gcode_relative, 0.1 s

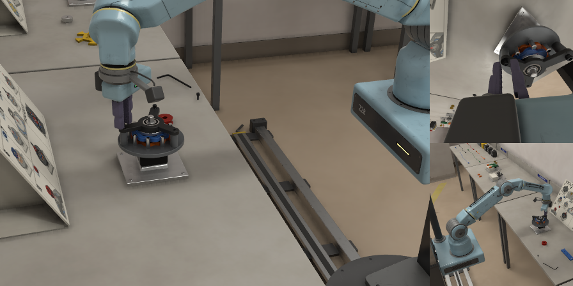R 737 42 118, 0 0 -100, -71 -71 0, 15. Base. Camera 921 1213 743, -26 -83 -49, -96 29 2

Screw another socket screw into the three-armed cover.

G91 G1 X-0.6 Y0.6 Z-0.1 A0.0 B0.0 C8.0 S14.7
